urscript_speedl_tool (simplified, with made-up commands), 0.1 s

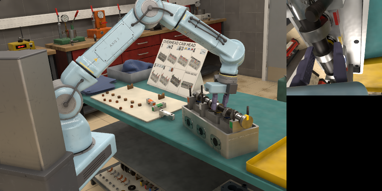R 255 409 1022, -19 98 -7, 92 20 34, 33. Base. Camera 535, -3 32 95, 100 9 0

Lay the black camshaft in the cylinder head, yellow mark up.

speedl(in_tool([0.004, 0.010, -0.002, 0.06, -0.03, 0.01]), a=5)
rq_move(87)
set_base([0.000, 0.000, 0.00])
